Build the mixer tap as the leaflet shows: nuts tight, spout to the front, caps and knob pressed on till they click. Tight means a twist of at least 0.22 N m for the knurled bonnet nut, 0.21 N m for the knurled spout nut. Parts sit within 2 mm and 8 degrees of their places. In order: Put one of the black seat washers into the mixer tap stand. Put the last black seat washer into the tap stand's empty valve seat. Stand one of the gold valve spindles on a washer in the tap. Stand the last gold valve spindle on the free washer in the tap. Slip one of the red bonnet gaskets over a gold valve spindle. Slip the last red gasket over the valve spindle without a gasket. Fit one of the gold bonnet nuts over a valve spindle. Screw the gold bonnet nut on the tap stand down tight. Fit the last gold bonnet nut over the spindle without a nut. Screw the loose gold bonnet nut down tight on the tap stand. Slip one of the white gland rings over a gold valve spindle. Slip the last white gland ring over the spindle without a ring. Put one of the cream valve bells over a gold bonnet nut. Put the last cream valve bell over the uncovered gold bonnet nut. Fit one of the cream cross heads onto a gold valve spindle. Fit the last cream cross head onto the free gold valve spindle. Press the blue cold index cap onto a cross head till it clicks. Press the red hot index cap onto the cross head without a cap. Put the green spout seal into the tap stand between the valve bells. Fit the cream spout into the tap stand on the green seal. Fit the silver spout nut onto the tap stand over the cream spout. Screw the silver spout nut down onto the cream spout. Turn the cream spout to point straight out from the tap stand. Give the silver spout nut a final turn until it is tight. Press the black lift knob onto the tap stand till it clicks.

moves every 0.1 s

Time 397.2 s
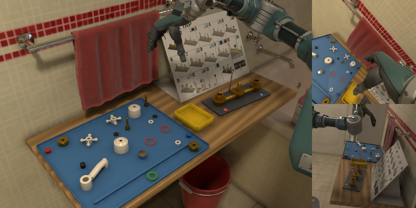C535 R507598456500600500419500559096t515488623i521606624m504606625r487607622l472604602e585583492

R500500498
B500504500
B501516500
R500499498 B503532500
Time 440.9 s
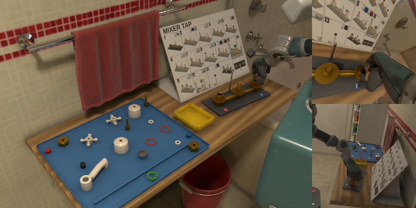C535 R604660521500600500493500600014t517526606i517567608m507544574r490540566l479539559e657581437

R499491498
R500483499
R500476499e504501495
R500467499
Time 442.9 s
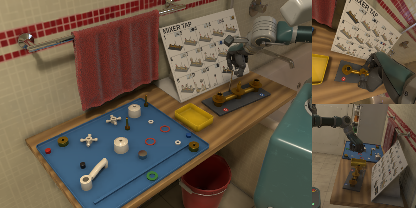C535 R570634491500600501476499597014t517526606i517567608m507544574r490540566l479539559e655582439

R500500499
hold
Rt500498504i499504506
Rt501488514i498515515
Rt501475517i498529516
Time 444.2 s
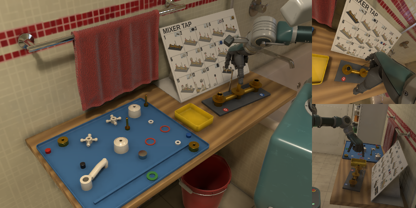C535 R570634491500600500476500597069t515489623i515604624m507544574r490540566l479539559e655582439

R486500494500499500500t500501500i500499500
R479501492t500504501i500497501
R471502490500498500500i500498501
R465503488500498500500t500503501i500495501
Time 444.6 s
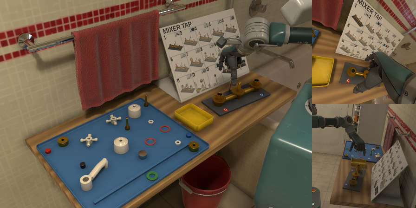C535 R562635488500600500475500597065t515492624i515602625m507544574r490540566l479539559e650584444

R460503486500498500500t500503501i500495501
R458503484500498500500t500506501i500492501m500500498r500500497l500500498
R457503484500498500500t500503500i500498500m499500500r499500500l500500501
R458503484500498500500t500503499i500497499m500500501l500500501e462512523
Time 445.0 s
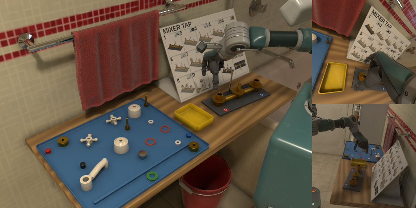C535 R546636483500600500472500596056t515498625i515594626m506544573r490540565l479539558e636591455

R458503484500497500500i500498499m500500501r500500501e460510521
R458502484t500503499i500497499
R458503484500498500500t500504500i500495500
R459503484500498500500t500506500i500494500
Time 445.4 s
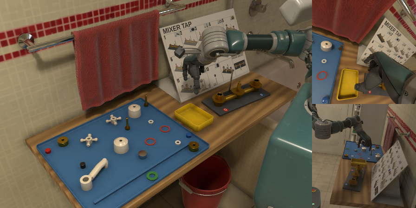C535 R528638477500600500469500595052t515501624i515591625m506544574r490540566l479539560e619595463

R459504485501497500500t500506500i500494500
R459503485t500506500i500494500
R459503484500498500500t500505500i500495500
R458503483500498500500t500506500i500494500
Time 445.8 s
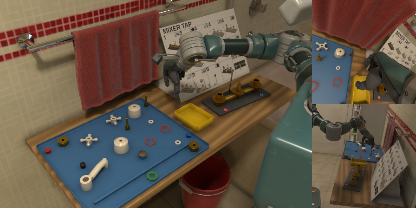C535 R511640471500600500466500594041t515507624i516583625m506544574r490540566l479539560e601599467

R458503483500497501500i500495500
R458504484t500505500i500495500
R458504484500498500500t499509500i499495500
R458504483500498500500t500505500i500495500
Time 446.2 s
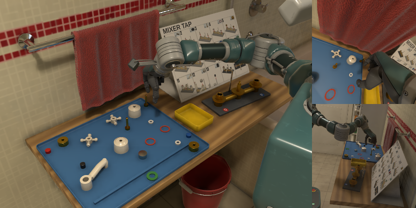C535 R494641465500600500463500593031t515514624i515577625m506544574r490540566l479539560e583602466

R459503483501497500500t500508500i500496500
R461503485t500504500i500496500
R468509488500498501500i500496500
R478519491t500504500i500496500
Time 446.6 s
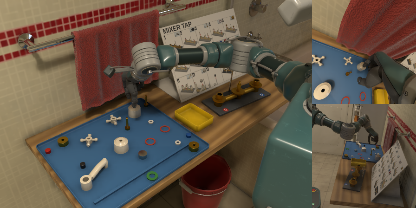C535 R478644460500600500460500592022t515521624i515572625m506544574r490540566l479539560e567604463

R489525495t500504500i500496500
R496525497t500504500i500496500
R500520499t500504500i500496500
R501514499t500504500i500496500
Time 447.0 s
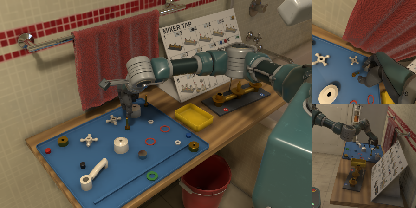C535 R475653459500600500460500591015t515525624i515567625m506544574r490540566l479539560e565608461

R501506499t500502500i500498500
Rt500507499i500494499m500500498r500500498l500500498
Rt499500500i499500500m500500501r499500500l500500499
Rt500504499i500496499m500500499r500500499
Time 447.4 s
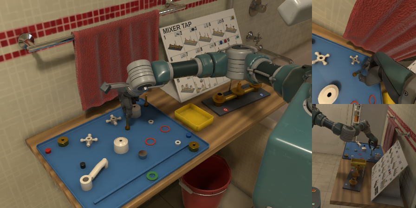C535 R475655459500600500460500591009t515529624i515563625m506544574r490540565l479539559e566609461

Rt500499500i500502500m500500501r500500501l500500501
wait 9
R500500499
R500502499
R500504499
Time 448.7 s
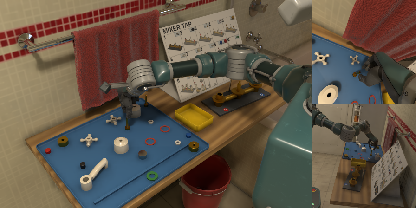C535 R475655459500600500460500591010t515529624i516564625m506544574r490540566l479539560e566609461

R501507499
R501509499
R501510500
R500509500
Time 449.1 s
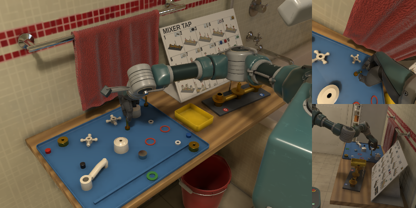C535 R476659459500600500460500591010t515529624i516564625m506544574r490540566l479539560e566610461

R500508499
R500506499
R501503499
hold
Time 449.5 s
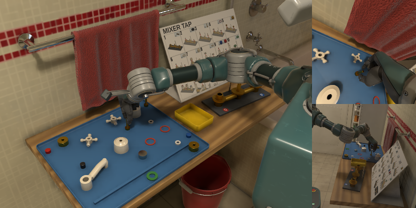C535 R476662459500600500460500591010t515529624i516564625m506544574r490540566l479539560e566611461

hold
hold
Rt500504500i500497500
hold
hold
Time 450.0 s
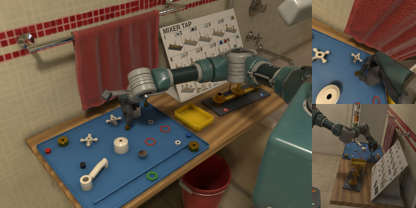C535 R476662459500600500460500591005t515532624i516562625m506544574r490540566l479539560e566611461

Rt500503500i500497500
Rt500503500
Rt500503500i500497500
Rt500503500i500497500
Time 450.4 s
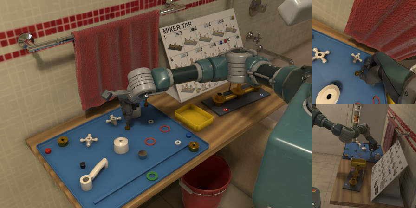C535 R476662459500600500460500591001t515536624i516559625m506544574r490540566l479539560e566611461

Rt499503500i500497500
Rt499503500i500497500
Rt500499500
Rt501503499i501497499
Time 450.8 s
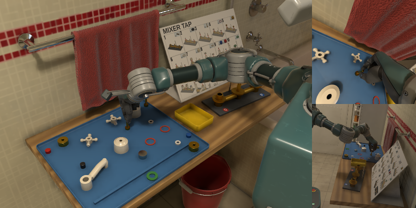C535 R476662459500600500460500591000t515536624i516557625m506544574r490540566l479539560e566611461

Rt501505498i501495498m500500497r500500497l500500498
Rt501504499i500498499
Rt501504499m500500497r500500497l501500497
Rm500500497r500501498
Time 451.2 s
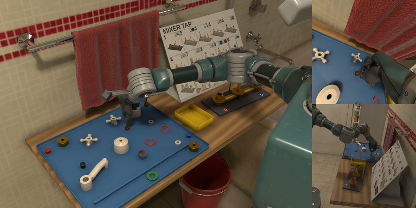C535 R476662459500600500460500591000t515537624i516557625m507544571r490540563l479539557e566611461

Ri500497499m500500497r500501498l500501498
hold
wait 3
Rt501504499i501496499m500500499r500501499l500500499
Rr500501498
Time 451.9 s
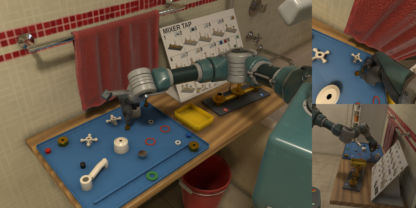C535 R476662459500600500460500591000t515537624i516557625m507544568r490541561l478540555e566611461

Rm500500498
R500498498t500505499l501500499
R500496498i500496499
R500493498
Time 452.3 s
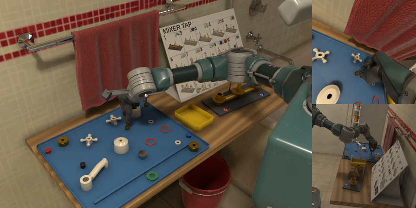C535 R476661459500600500460500591000t515538624i516557625m507544567r490542559l479540554e566611461

R500490498t501506498i501494498r500500499l500501499
R500488499m500500499
R500488499
R500489499
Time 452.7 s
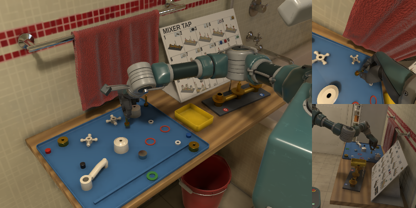C535 R476657459500600500460500591000t515538624i517556625m507544566r490542558l479541553e566609461

R500491498m500500499
R500493498t501507498r500501499l500500499
R500496499i500494498
R500497499
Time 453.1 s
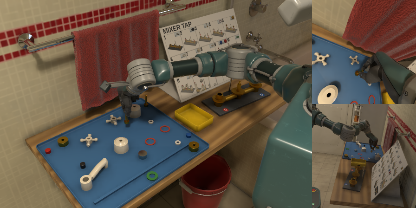C535 R475654459500600500460500591000t515538624i516556625m507544565r490543558l478541552e566608461

Ri501493498m500500499
hold
Rt501507498m500501499r499500499
Rl500501499
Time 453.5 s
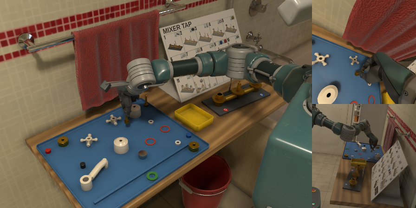C535 R475654459500600500460500591000t515538624i516556625m507545564r490543557l478541552e566608461

Rt501508498
Ri501492497m500500499
hold
hold
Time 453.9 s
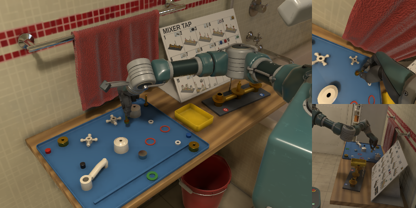C535 R475654459500600500460500591000t515538624i516556625m507545563r490543557l478542551e566608461

R501496499
R501491499
R501482500
R502475500
